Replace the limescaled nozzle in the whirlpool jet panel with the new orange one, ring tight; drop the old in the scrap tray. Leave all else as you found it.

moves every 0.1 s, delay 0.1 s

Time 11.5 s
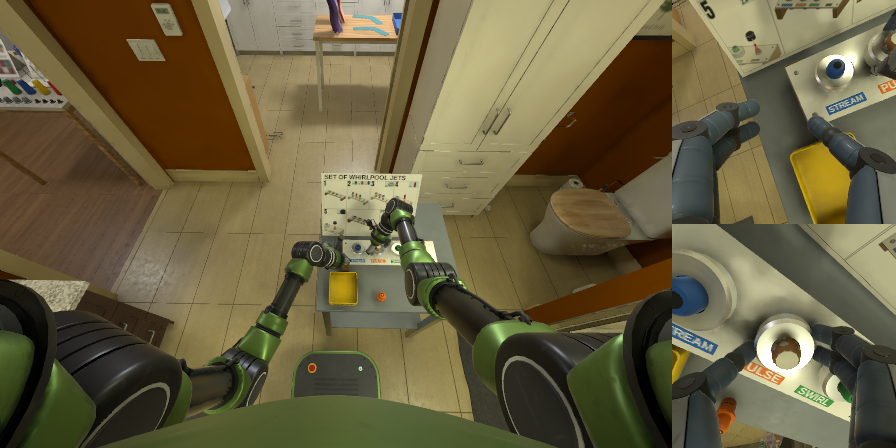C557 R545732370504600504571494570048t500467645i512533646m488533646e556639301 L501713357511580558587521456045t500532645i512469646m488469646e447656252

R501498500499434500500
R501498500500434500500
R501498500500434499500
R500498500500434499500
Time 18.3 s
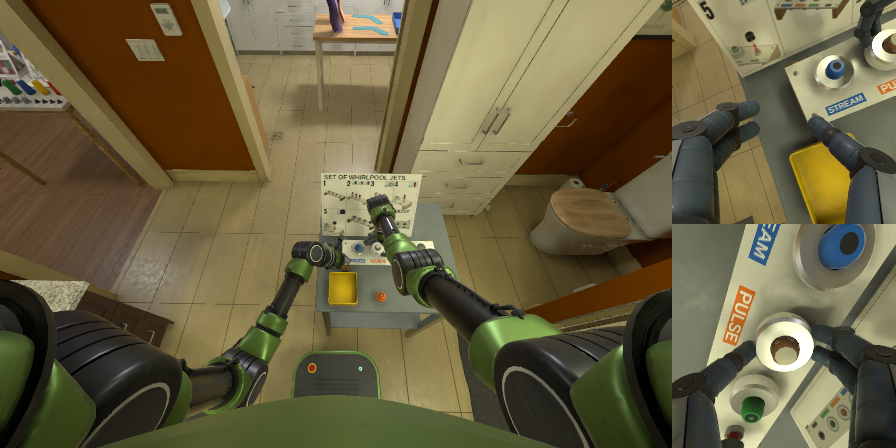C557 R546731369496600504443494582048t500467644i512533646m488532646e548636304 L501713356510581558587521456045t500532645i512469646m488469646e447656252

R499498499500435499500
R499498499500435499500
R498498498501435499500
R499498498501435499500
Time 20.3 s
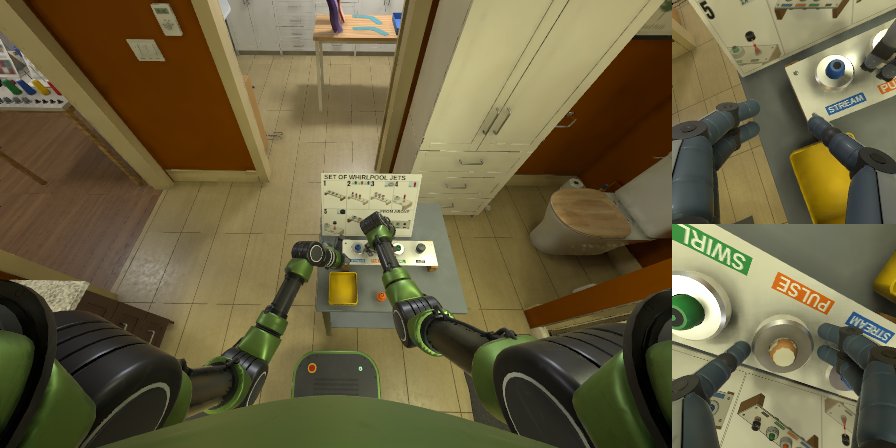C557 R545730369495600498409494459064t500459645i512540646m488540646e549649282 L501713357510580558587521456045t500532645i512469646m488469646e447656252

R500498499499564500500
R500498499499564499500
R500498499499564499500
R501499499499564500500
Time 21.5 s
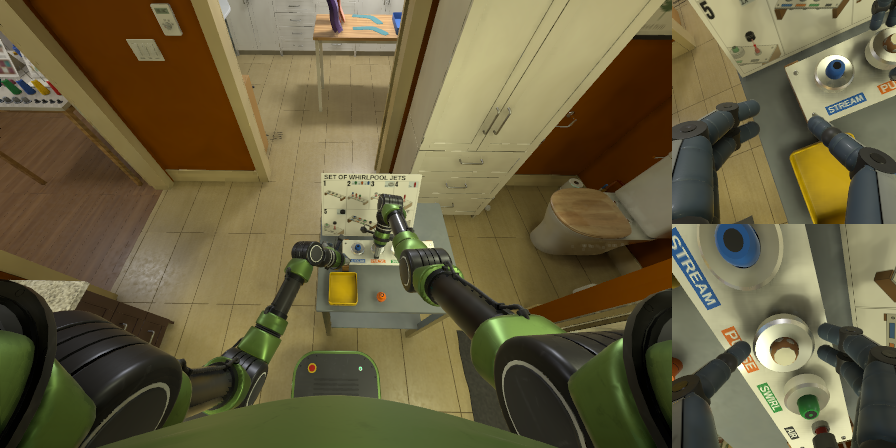C557 R545730369503600505546494589064t500459645i512540646m488540646e555637302 L501713356511581558587521456045t500532645i512469646m488469646e447656252

R501499499500564500500
R500499499501564501500
R500499499501564501500
R499499499501564501500
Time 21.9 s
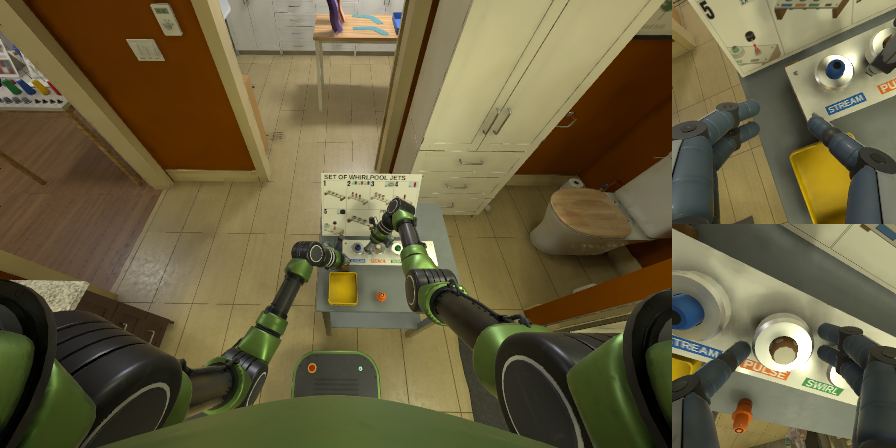C557 R545730369506600502592494539064t500459645i512540646m488540646e557643294 L501713356511581558587521456045t500532645i512469646m488469646e447656252

R500499499501554500500t500508500i500493500m500493500
R500499498501533500500t500512500i500488500m500488500
R500499499501514500500t500512500i500488500m500488500
Rt500501500i500500499m500501500
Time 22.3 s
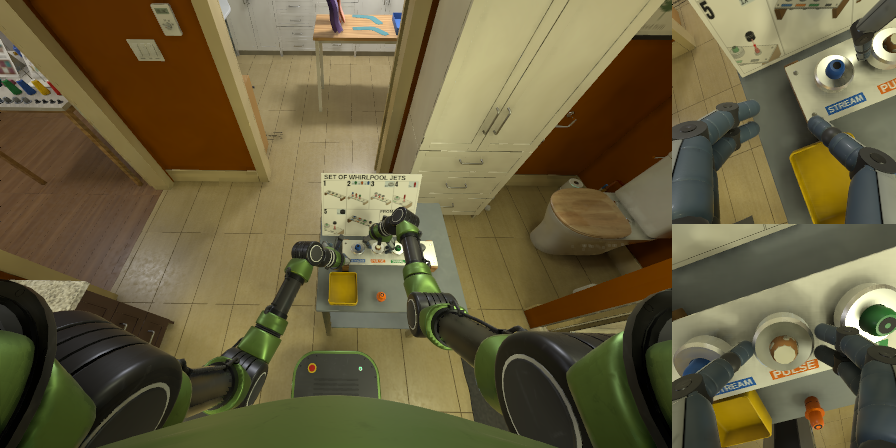C557 R545730370505600498597495475053t500464645i512535646m488534646e557649283 L501713357511580558587521456045t500532645i512469646m488469646e447656252

R500500499501490500500t500513497i500492498m500494498
R500500499500469500500t500525492i500482495m500484495
R501499499500449500500t500531489i500477494m500478494
R501499499500439500500
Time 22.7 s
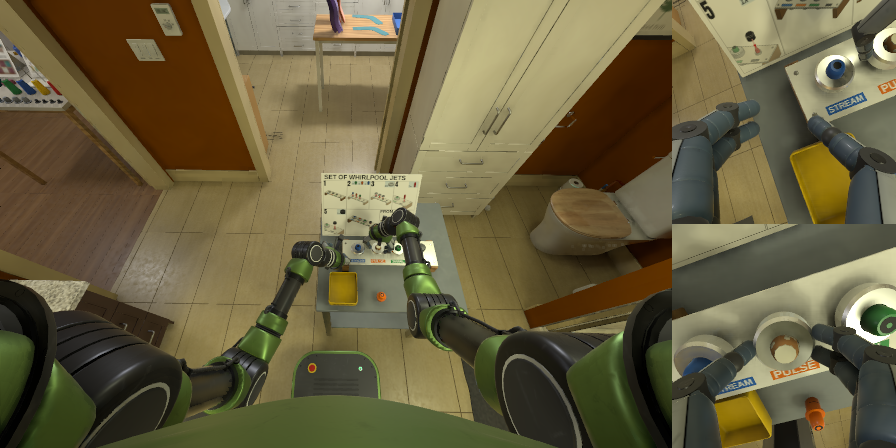C557 R545730369505600499599495484050t500466645i512533646m488532646e557648284 L501713357511581558587521456045t500532645i512469646m488469646e447656252

R501498499500436500500t500532489i500474494m500476494
R501498499500435500500i500474493
R501498500499435500500t500531489
R500498500499435500500
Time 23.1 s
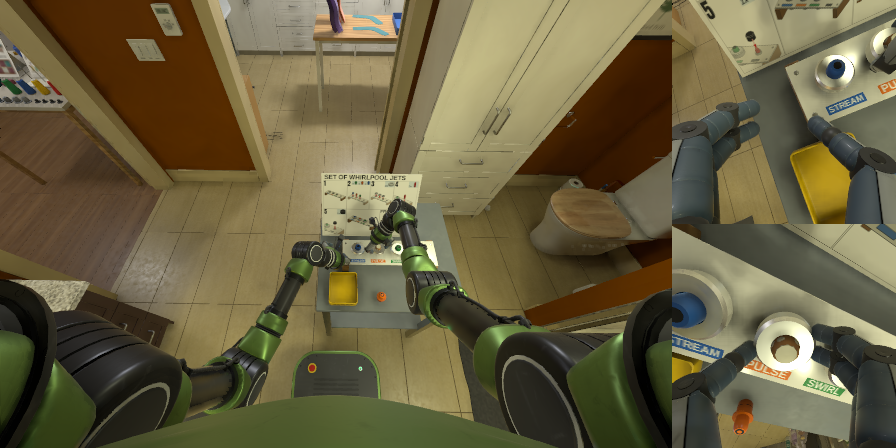C557 R545730369505600504582494556048t500467644i512533646m488532646e557642297 L501713357511580558587521456045t500532645i512469646m488469646e447656252

R500498500499435499500
R500498500500435499500
R500498500500435499500
R500498500499435500500
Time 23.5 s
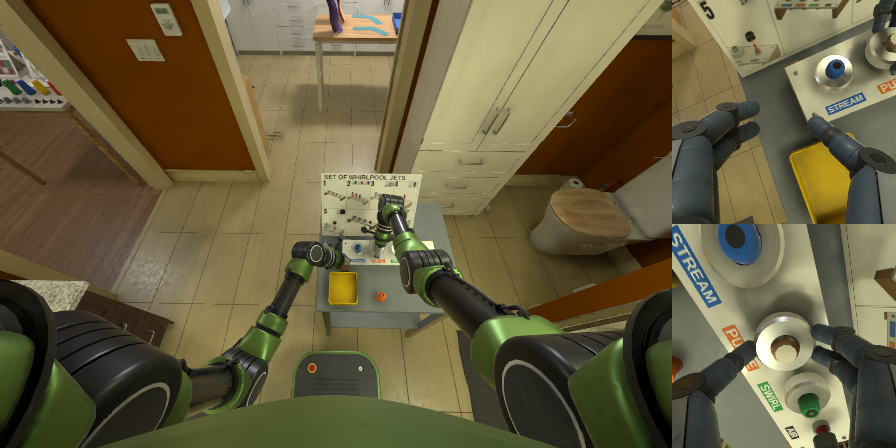C557 R545730369501600506518494598048t500467644i512533646m488532646e552635306 L501713357510580558587521456045t500532645i512469646m488469646e447656252

R499497500499435499500
R499497499500435499500
R499497499500435499500
R499497499500435499500
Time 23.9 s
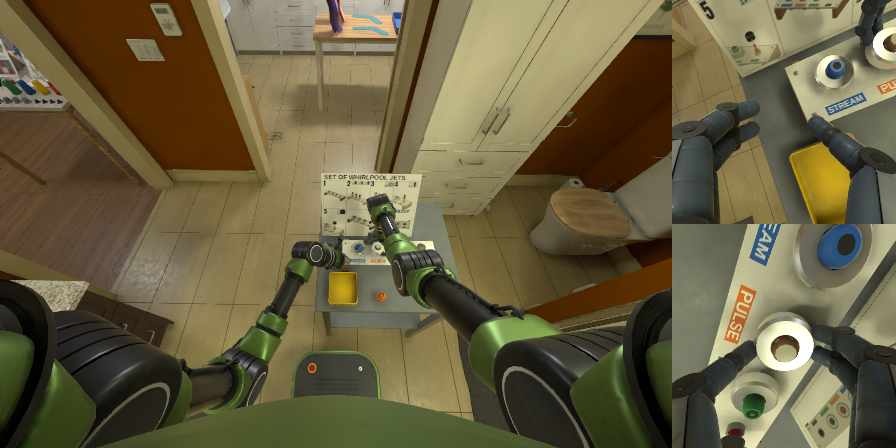C557 R546730369496600504443494582048t500467644i512533646m488532646e548636303 L501713357510581558587521456045t500532645i512469646m488469646e447656252

R498497499500435499500
R498496499501435499500
R498496498501435499500
R498496498501435499500
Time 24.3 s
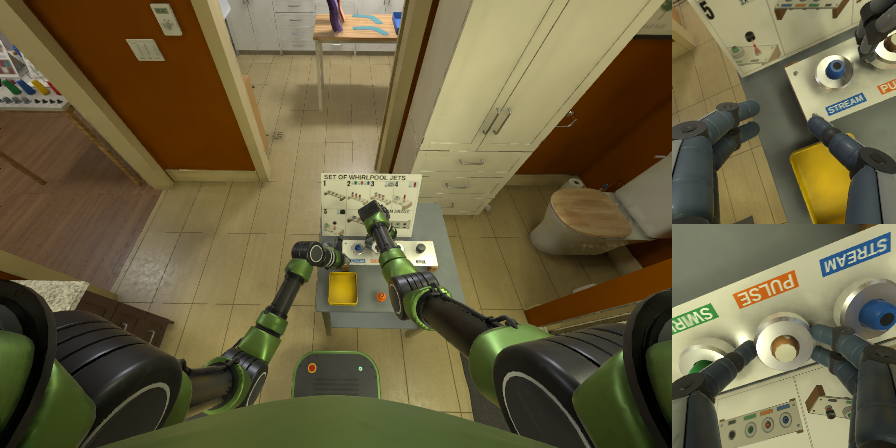C557 R546730369494600500402494517048t500467644i512533646m488532646e547644292 L501713356511581558587521456045t500532645i512469646m488469646e447656251

R498496498500435499500
R498496498500435500500
R499495498501445500500
R499495498502465500500
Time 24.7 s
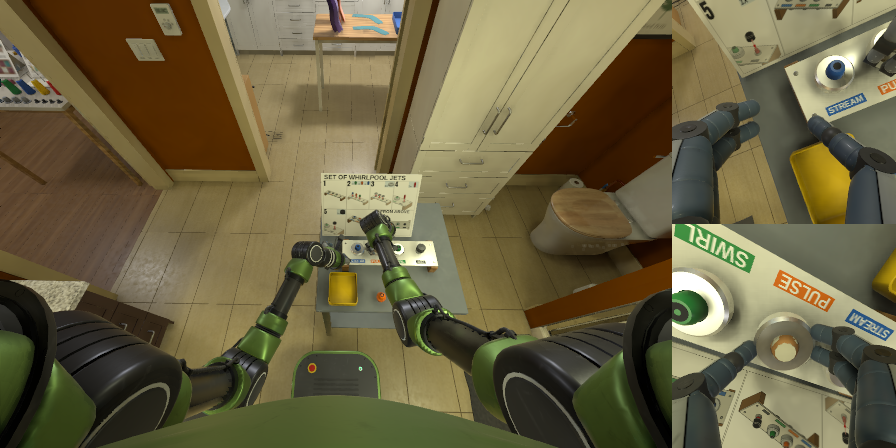C557 R545729369496600496419494442048t500467644i512533646m488532646e549650279 L501713356511581558587521455045t500532645i512469646m488469646e447656251

hold
hold
hold
hold
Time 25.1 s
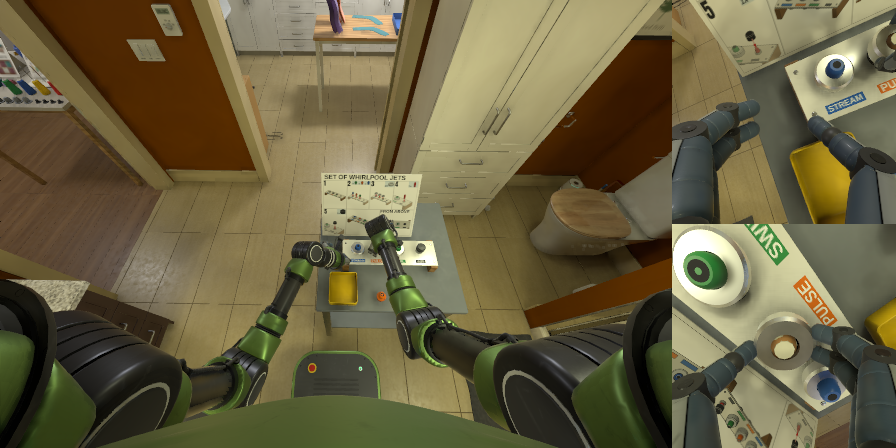C557 R545728370497600496440495420048t500467644i512533646m488532646e551652275 L501713357511580558587521456045t500532645i512469646m488469646e447656253

hold
R500487498
R501475497501501500500
R508464496504504500500
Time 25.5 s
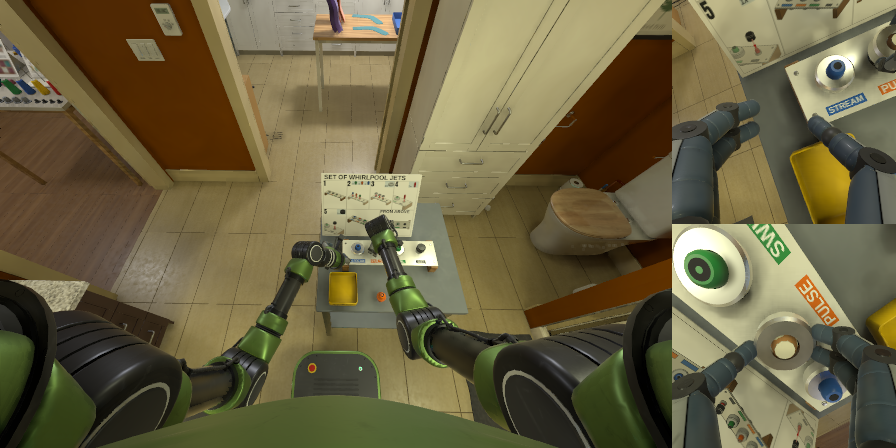C557 R545726369497600496440495420048t500467644i512533646m488532646e551652273 L501713356511581558587521456045t500532645i512469646m488469646e447656252

R516461495509507500500
R525462493513511500500
R530466492516513500500 L502500500
R532470492517514500500 L512501503501502500500
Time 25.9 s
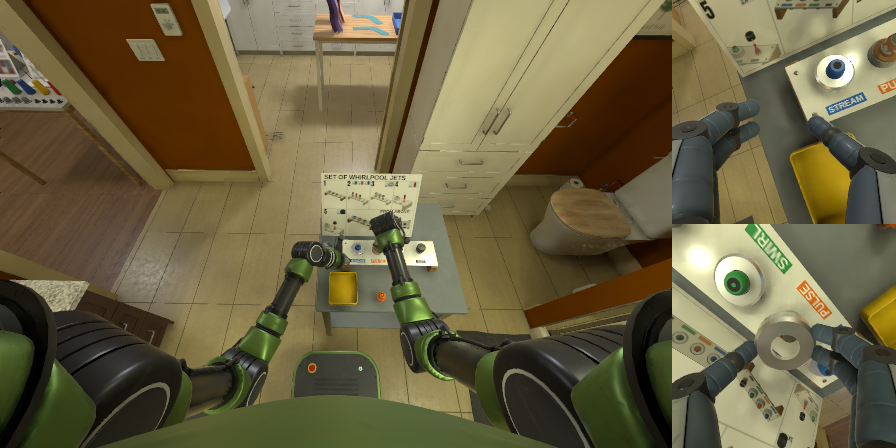C557 R552713368497600508432504426048t500467644i512533646m488532646e554655264 L501713357511581558587521456045t500532645i512469646m488469646e447656252

R532473492518515500500 L525503506501504500500
R532474492518515500500 L540505511501506500500
R532475492518515499500 L551507513500507500500
R532475492518514499500 L557508515500508499500
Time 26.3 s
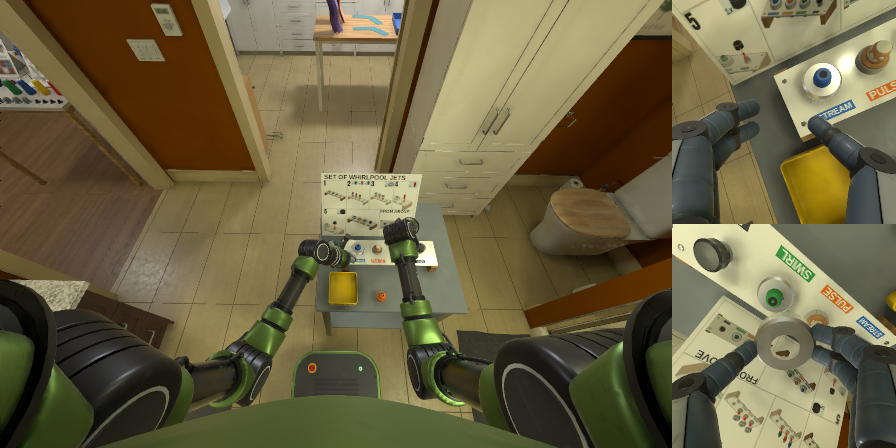C557 R562704367499596527422516440048t500467644i512533646m488532646e555656255 L509714359513580559585521452045t500532645i512469646m488469646e450656257

R531476492517514499500 L558508515500508499500
R527478492516513500500 L558508515500508499500
R521482494513510500500 L557507514500508500500
R513489496508506500500t500531490m500475493 L550506512500508500500
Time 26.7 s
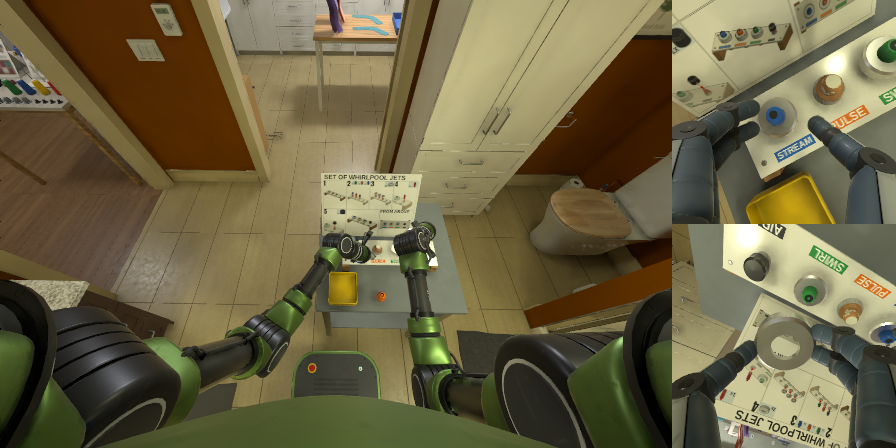C557 R573696365506588546413528459048t500467644i512533646m488532646e556656245 L529718365518580557580521445045t500532645i512469646m488469646e459653270

L540505510500506499500
L523503506500504499500
R499498499
L501499499
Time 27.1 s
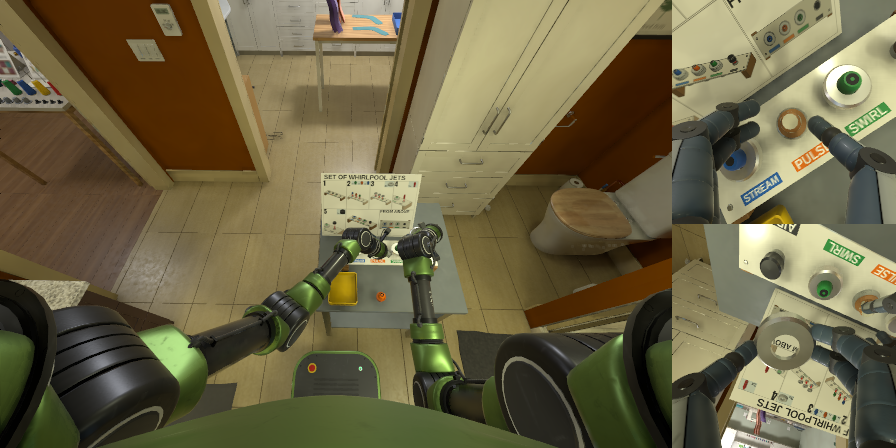C557 R576693364509585552411530466048t500467644i512533646m488532646e555656242 L545720369523580556576521438045t500532645i512469646m488469646e470647282

R498498498
hold
hold
hold
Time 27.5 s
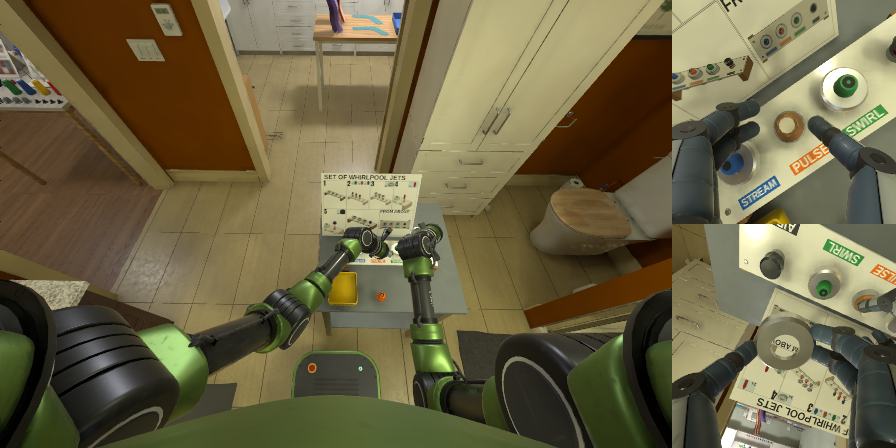C557 R576693364509585552411530466048t500467644i512533646m488532646e556656242 L545720369523580555576521438045t500532646i512469646m488469646e470647282

hold
L499498499
hold
hold
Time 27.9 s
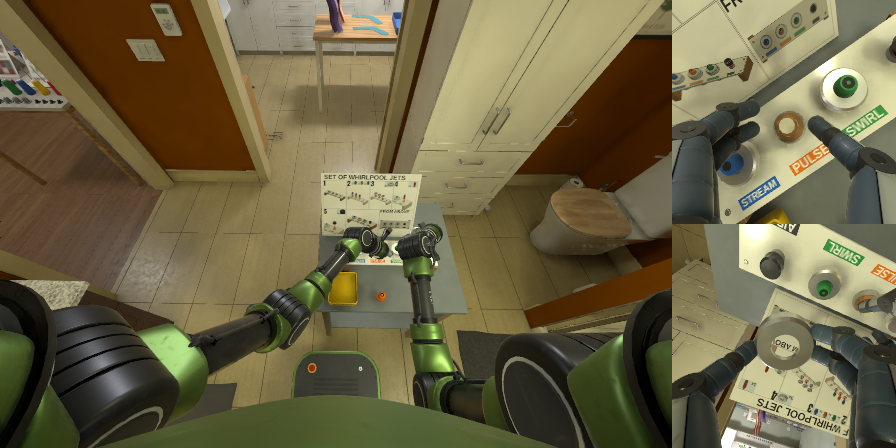C557 R576693364509585552411530466048t500467644i512533646m488532646e556656242 L545720369523580555576521438045t500532645i512469646m488469646e470646282

hold
L498509498
L498518497
L498523498
L499519499t500496500i500504500m500504500
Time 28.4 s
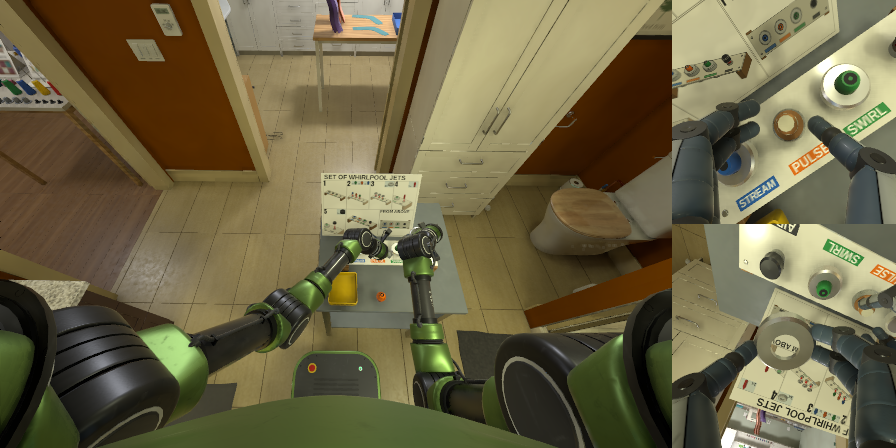C557 R576693364509585552411530466048t500467644i512533646m488532646e556656242 L545724368523580555576521438045t500532646i512469646m488469646e471646283

L499512499500500501500t500488500i500512500m500512500
Lt500488500
Lt500488500i500512500m500512500
Lt500492500i500508500m500508500
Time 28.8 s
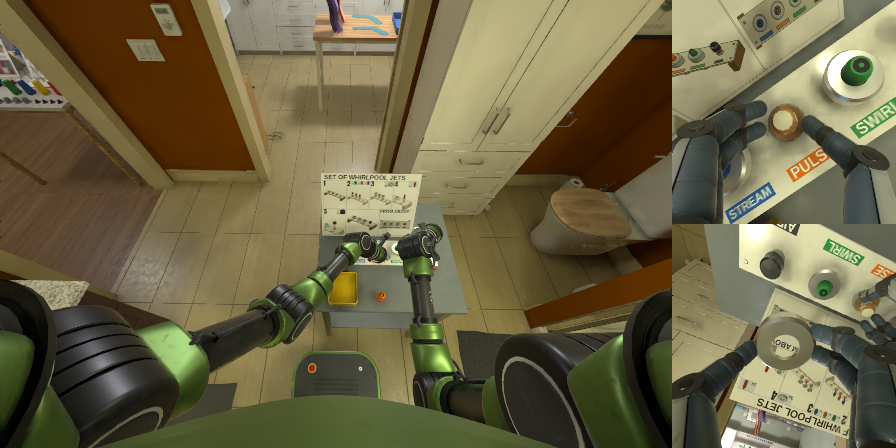C557 R576693364509585552411530466048t500467644i512533646m488532646e556656242 L545728368523580555576521438028t500523646i512478647m488478647e472645284

Lt500495498i500504499m500504499
L499500499t500488495i500507497m500507497
Lt500481490i500513494m500513494
Lt500480490m500514494
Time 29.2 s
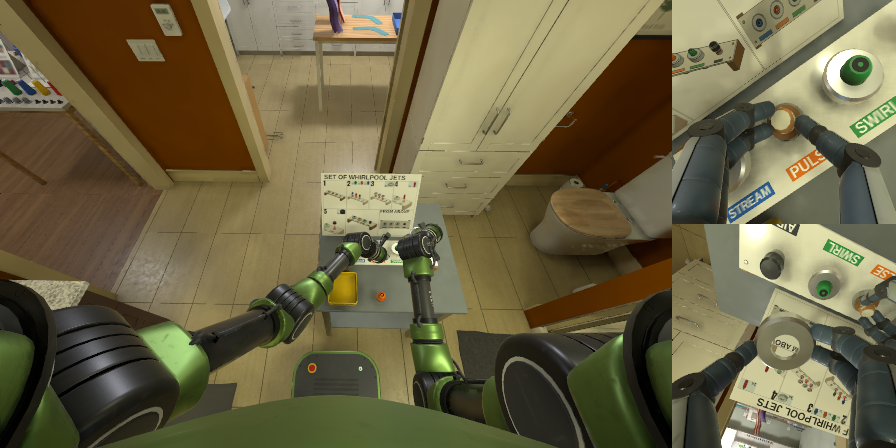C557 R576693364509585552411530466048t500467644i512533646m488532646e556656243 L545728368523580555576521438018t500518645i512484646m488483646e472645284

Lt500481491i500514494m500515494
L498497499i500515494
L499488499t500483493
L498477498
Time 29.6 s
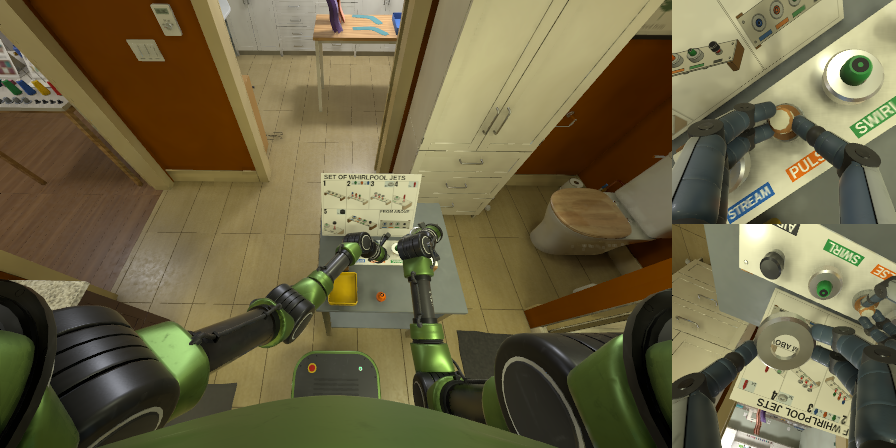C557 R576693364509585552411530466048t500467644i512533646m488532646e556656242 L545728368523580555576521438014t500515644i512484646m488484646e472645284

L493469492
L485470484500499499500
L473478472
L463488462
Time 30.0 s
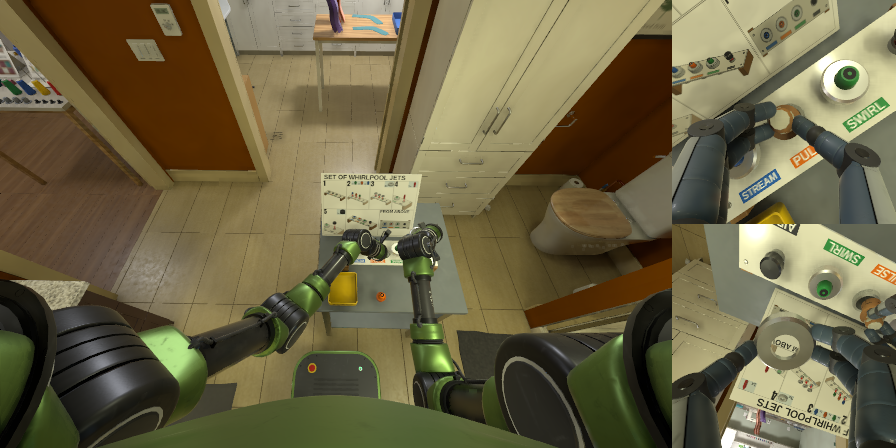C557 R576693364509585552411530466048t500467644i512533646m488532646e555656242 L543719366523580555576521438014t500515644i512484646m488484646e467648278

L457496454500499500500
L455501452500498500500
L455503452
L455505453500498500500
